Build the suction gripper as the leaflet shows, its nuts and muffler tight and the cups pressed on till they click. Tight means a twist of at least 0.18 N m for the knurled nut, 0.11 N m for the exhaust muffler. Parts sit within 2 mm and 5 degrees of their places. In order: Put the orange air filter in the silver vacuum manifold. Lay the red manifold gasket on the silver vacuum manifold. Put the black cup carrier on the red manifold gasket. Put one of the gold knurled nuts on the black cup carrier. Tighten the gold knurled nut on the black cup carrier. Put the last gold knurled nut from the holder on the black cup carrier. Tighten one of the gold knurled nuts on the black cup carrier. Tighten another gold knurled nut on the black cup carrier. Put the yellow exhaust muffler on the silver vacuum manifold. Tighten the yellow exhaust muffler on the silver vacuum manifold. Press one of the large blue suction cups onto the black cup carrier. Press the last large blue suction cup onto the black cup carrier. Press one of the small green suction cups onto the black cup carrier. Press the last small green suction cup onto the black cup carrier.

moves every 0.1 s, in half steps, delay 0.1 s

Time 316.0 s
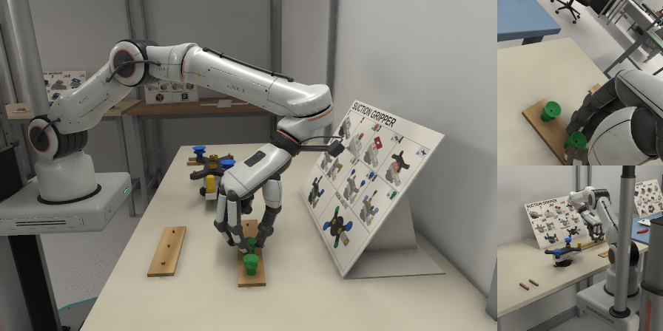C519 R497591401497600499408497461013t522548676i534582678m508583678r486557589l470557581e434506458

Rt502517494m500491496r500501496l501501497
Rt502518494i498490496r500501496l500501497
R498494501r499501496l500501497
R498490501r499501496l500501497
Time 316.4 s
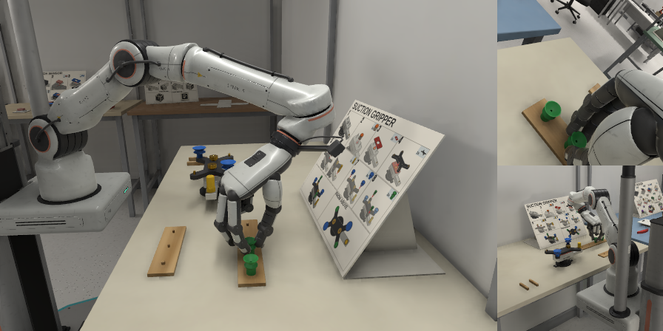C519 R497591401497600499408497461012t522548676i534582678m509583678r486558584l470558576e434506458

R498482501r499501497l500501497
R497476507r500501497l500501497
R493464532500498500500
R488452564500494500500r500502499
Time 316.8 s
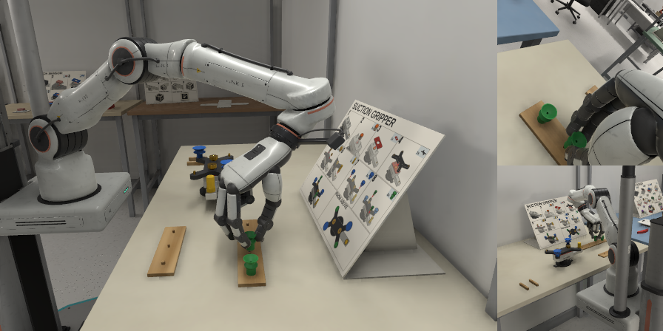C519 R497586404497600499408497460012t522548676i534581678m509583678r486559580l469559572e432502459

R484444593500492500500
R481444610500490500500
R480446619498490501500
R480448619499490503500
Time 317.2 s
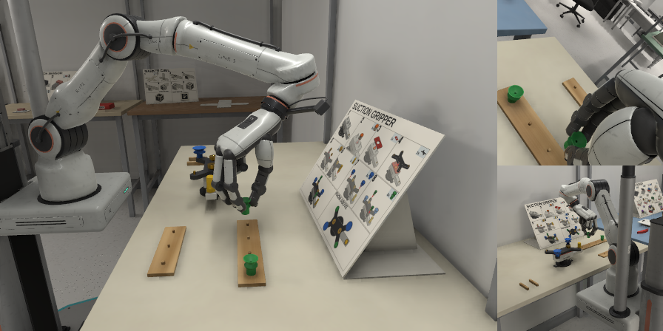C519 R494576423498600498411498454012t522548676i534581678m509583678r486560580l469559572e426491468

R481450620502490503500
R480450619502490503500
R479456621501490502500
R479464624503490501500
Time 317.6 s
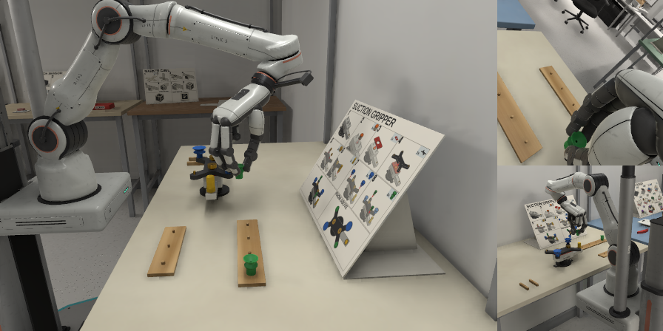C519 R490565449498600497415497447012t522548676i534581678m509583678r486560580l469559572e417482480

R479478624504490502500
R479490624502488503500
R479502624501488502500
R477506628503488501500
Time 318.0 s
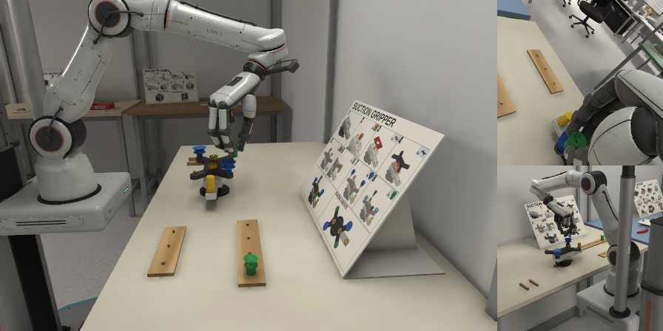C519 R486561476498600497420497440012t522548676i534581678m509583678r486560580l469559572e411478490

R476512626503490501500
R478516622503490501500
R481516599503490501500
R486512571503494501500
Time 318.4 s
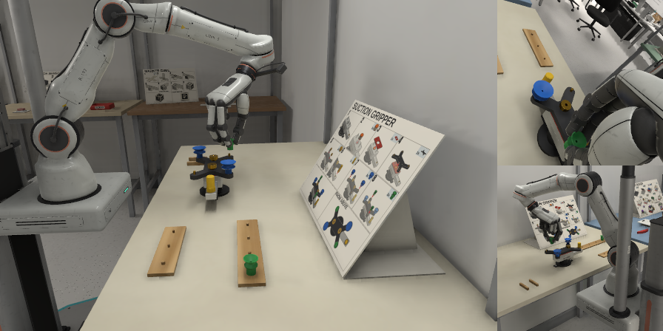C519 R481564506498600497426496433012t522548676i534581678m509583678r486560580l469559572e409478501

R492506537
hold
R498496497503500501500
hold
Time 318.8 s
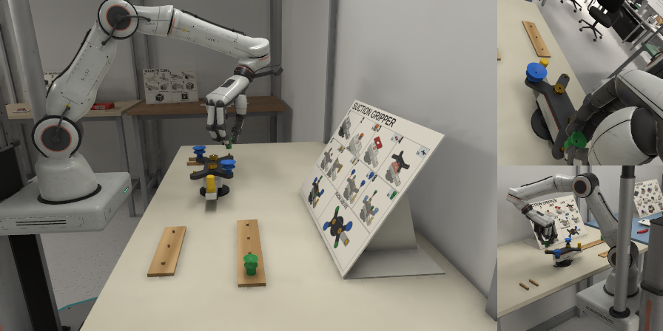C519 R480565511498600497427497432012t522548676i534581678m509583678r486560580l469559572e409478503

R499498498
R499500498t502519493i497489496m500489495r499501499
R498506497501500502500t503521493i497488496
R499514496
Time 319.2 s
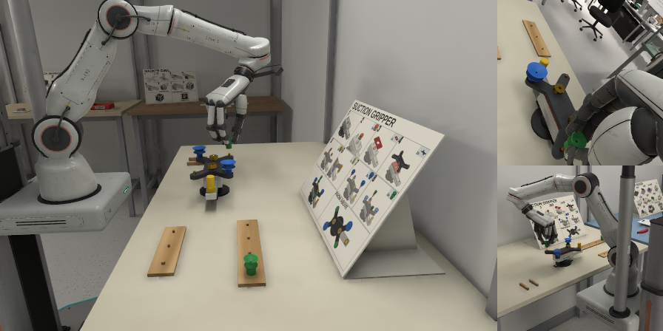C519 R480565511498600498427497432012t522548676i534581678m509582678r486561580l469559572e409478503

R501516497m499489495
R499512498
R496510498
R497510499
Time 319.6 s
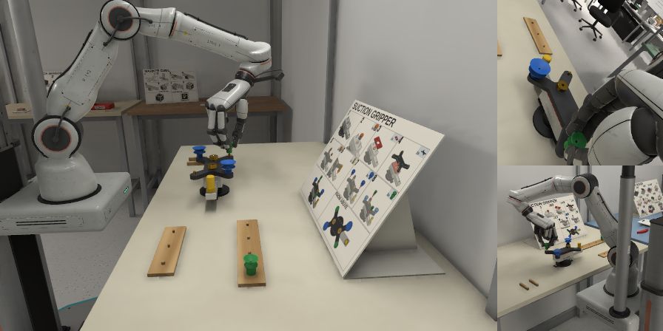C519 R481569510497600498427496432012t522548676i534581678m509582678r485561579l469559572e410479503

R499508498
R499504498
R499504498
hold
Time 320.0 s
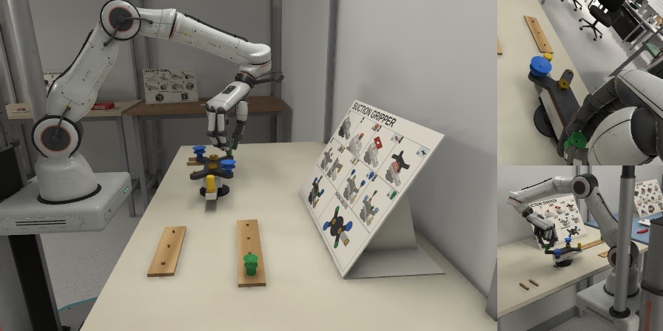C519 R481570510497600498427496432012t522548676i534581678m509582677r485561579l469559572e411479503

hold
hold
R499508498
R497514499
R497520499
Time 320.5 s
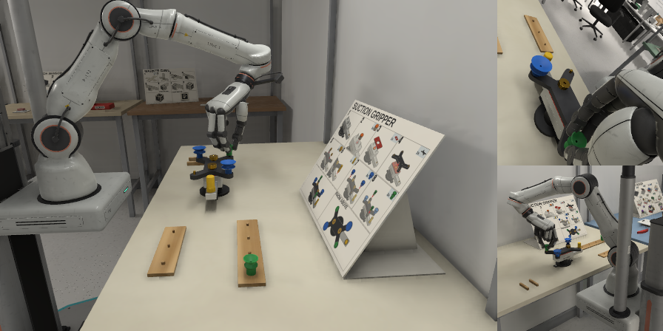C519 R481571510497600498427496432012t522548676i534581678m509582677r485561579l469559572e411480503

R499524498
R499518498
hold
R497506499
R497498499
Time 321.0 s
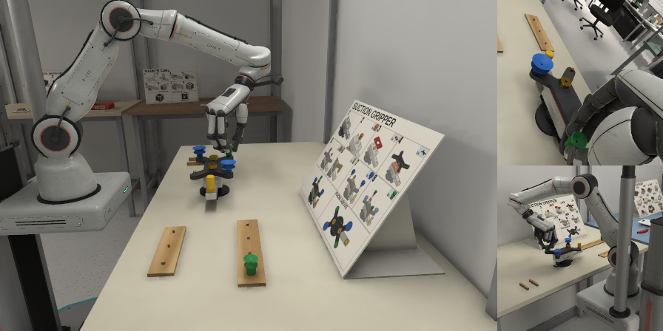C519 R481572510497600498427497432012t522548676i534581678m509582677r485561579l469559572e411480503

R497496499
hold
hold
R497496499500496500500t501511497i499494498m500495498
R497496499500494500500t500499500i500499500m500499500
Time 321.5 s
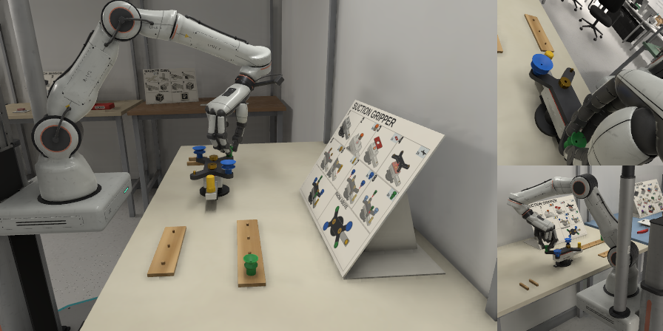C519 R481572510497600498427496432012t522548676i534581678m509582677r485561579l469559572e411480503

R497496499500492500500i500501500m500501500
R499496498500492500500t499499500i500502500m500502500
R499496498500492500500t499499500i499502500m500503500
R499492498500494500500t499498500i500502500m500503500
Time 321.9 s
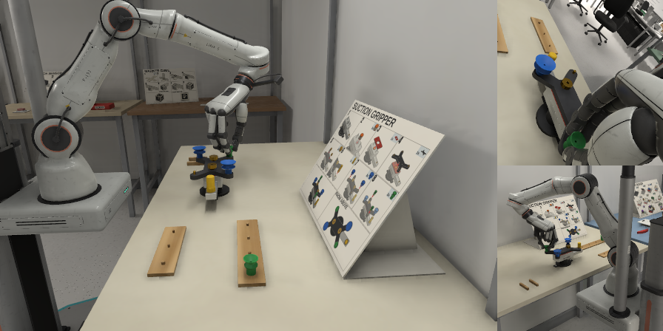C519 R481572511496600498431496428016t523546676i534583678m509584678r485561579l469559572e410479504

R498482497t499491500i500511500m500511500r500498505l501498504
R498474494502496499500t499487500i500515499m500514499l500498504
R500460476502488499500t499488500i499513499r500498510l501497508
R505454451500474500500t500497500i500504500m500504500r500499507l500499505
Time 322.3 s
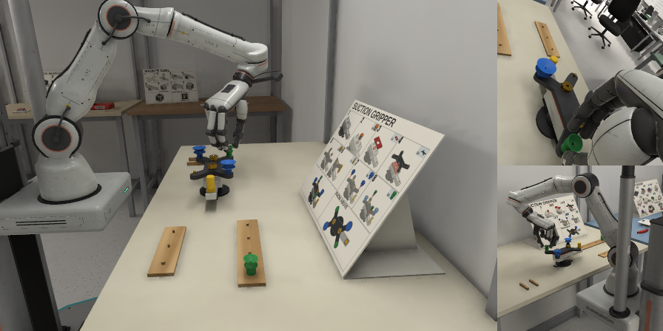C519 R481568510497600498434496425034t522538676i534593678m509594678r485559583l469558575e408478503

R509470418500458500500t500502500m500499500r500500505l501499503
R513492392499444498500t500504500m500498500r500500503l501500502
R513500379497436499500i500499500m500499500r500500503l501500502
R513498379497436499500i500499500m500499501l500500502
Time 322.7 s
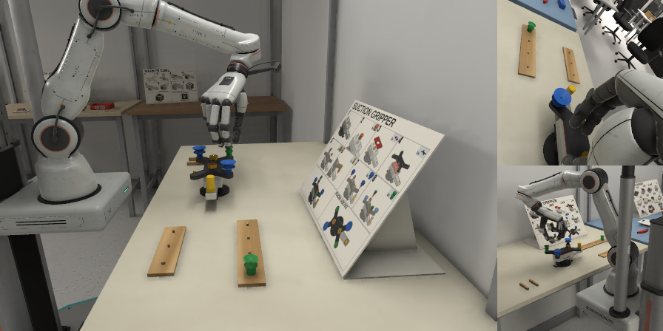C519 R483563494498600498459497409041t521535676i534597678m509597677r486558590l469556580e399472497

R513498379499436498500r500499502l500500503
R512500380498436497500
R511502386497440495500r500499501
R510506391498442497500
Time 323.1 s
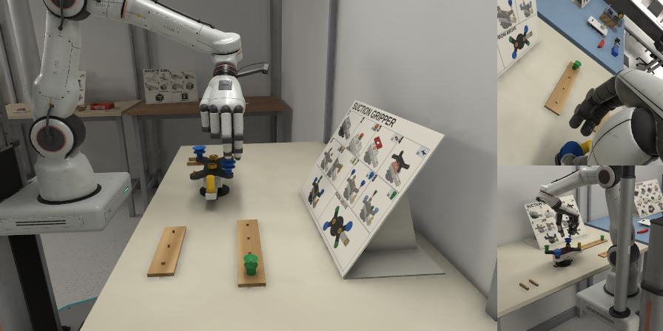C519 R487563468498600498508498400039t521536676i534597678m509597678r486557593l469556584e383466488

R512512394498444497500
R512516397497446495500l501499500
R509520401498448494500
R510520406499452496500
